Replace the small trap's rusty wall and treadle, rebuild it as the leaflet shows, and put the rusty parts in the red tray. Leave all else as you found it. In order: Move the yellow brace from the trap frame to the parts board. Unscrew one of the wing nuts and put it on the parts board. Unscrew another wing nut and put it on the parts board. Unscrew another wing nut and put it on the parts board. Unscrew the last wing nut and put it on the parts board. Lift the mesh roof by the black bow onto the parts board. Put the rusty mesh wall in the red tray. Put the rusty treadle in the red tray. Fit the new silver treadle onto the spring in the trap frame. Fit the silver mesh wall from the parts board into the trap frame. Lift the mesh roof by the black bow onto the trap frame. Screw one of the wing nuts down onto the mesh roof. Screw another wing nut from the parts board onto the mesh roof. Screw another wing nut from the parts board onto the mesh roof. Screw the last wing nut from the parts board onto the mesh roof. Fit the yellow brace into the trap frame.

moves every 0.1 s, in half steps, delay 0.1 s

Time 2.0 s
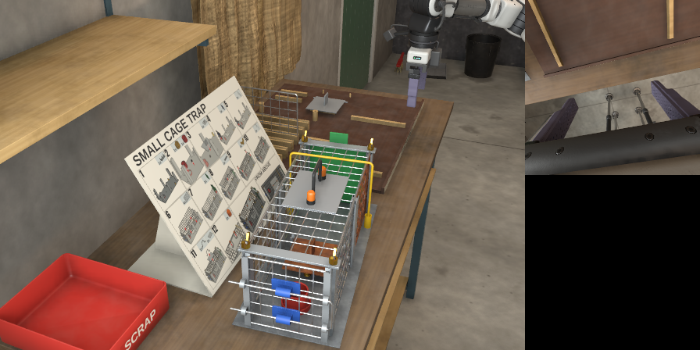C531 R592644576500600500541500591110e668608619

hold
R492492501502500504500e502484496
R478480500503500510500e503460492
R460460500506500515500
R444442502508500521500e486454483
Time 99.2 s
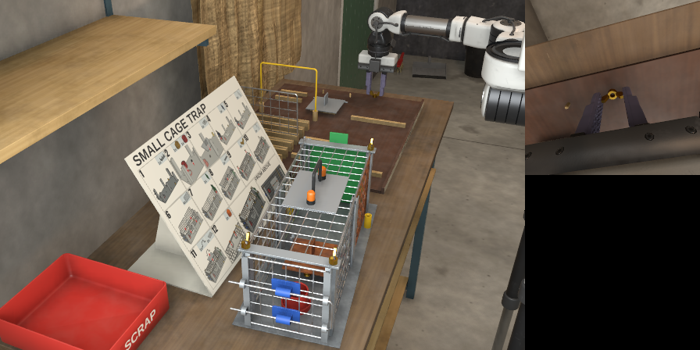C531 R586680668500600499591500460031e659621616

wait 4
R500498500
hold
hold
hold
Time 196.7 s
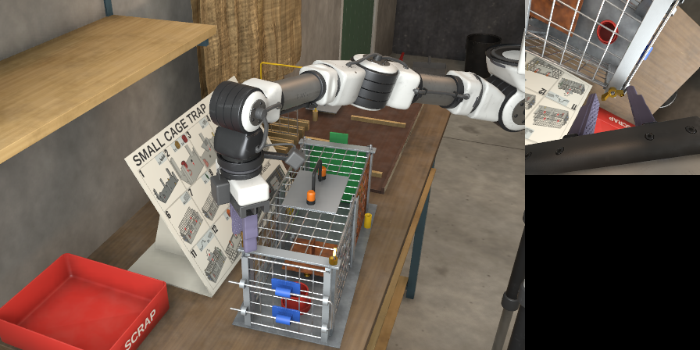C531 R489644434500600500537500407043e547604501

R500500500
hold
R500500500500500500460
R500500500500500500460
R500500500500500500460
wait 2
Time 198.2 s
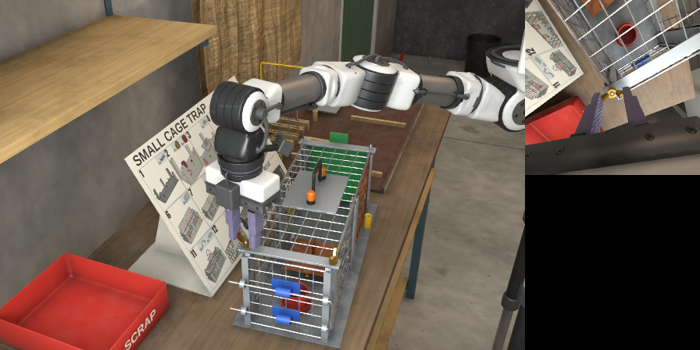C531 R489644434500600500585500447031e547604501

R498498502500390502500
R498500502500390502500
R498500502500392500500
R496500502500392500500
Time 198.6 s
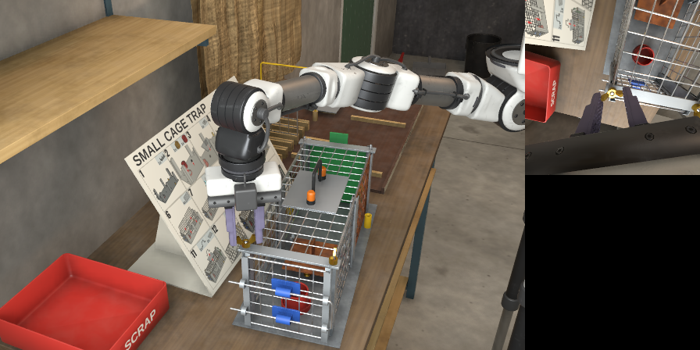C531 R490644434500600500597500522031e547604501

R496500502500390502500
R496500502500390502500
R496500502500390502500
R494500501500392502500
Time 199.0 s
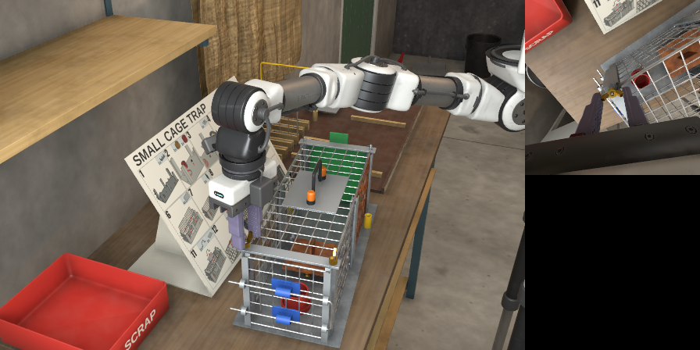C531 R490644434500600500554500584031e547605501

R494498501500392500500
R494498501500396502500
R494500501500414502500
R494500499498438502500
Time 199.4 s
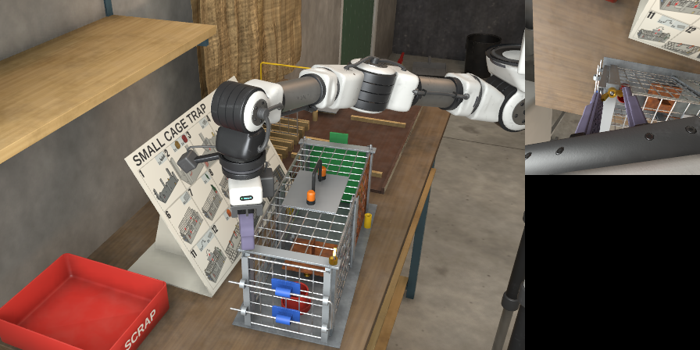C531 R490644435501600500483500598031e547605501

R494500499498466502500
hold
hold
hold
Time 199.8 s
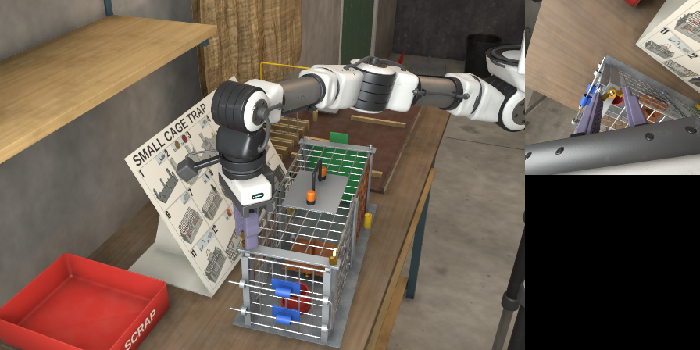C531 R490644435501600500462500592031e547606501

hold
R500502500500500500500
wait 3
R498502500500500500514
R500502500500500500512
hold
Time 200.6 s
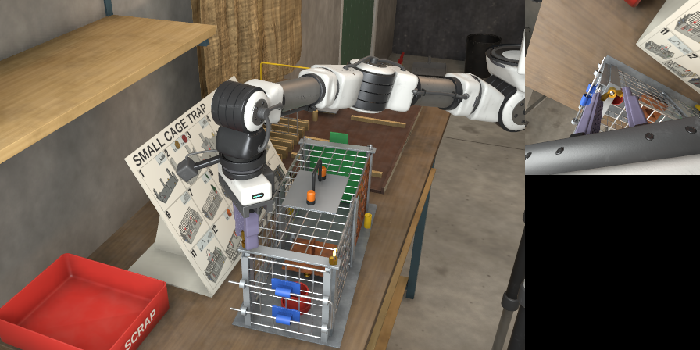C531 R490644435501600500461500592031e547605502

hold
hold
R500498500
R500498498500506500500
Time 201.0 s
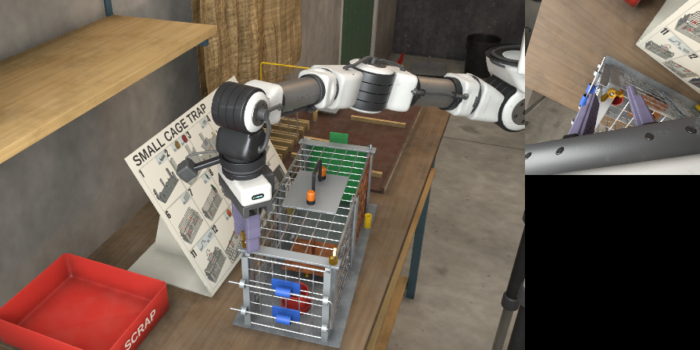C531 R490644435501600500462500592043e546606502

R498498498498526502500
R496498498498550502500
R496498500500578500500
R500500498500598500500
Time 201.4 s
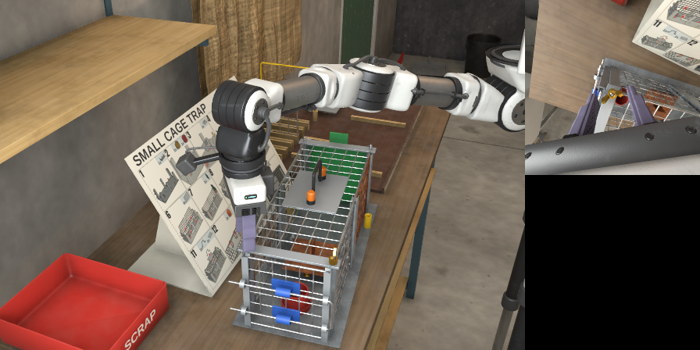C531 R489644435500600500485500599043e546605502

R500500498500606500500
R498500500500608500500
R498500500500610500500
R500500500500610500500
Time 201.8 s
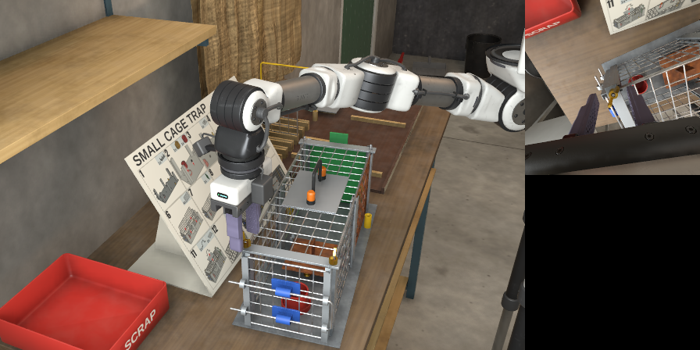C531 R489644434500600500556500583043e547605501

R500500500500610500500
R500500500500610500500
R500500500500610500500
R500500502500608500500
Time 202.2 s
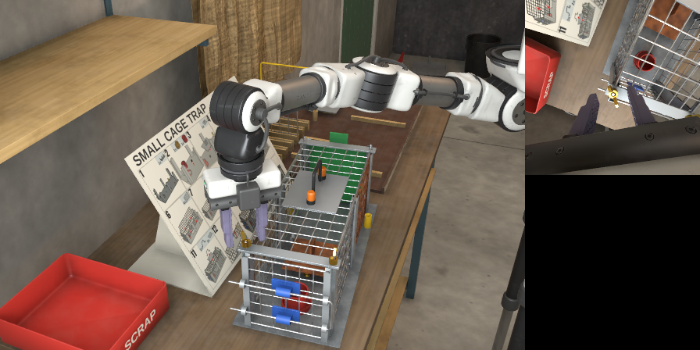C531 R489644434500600500598500519043e547605501

R498500502500608500500
R498500500500610502500
R500500498500610502500
R500500500500606500500
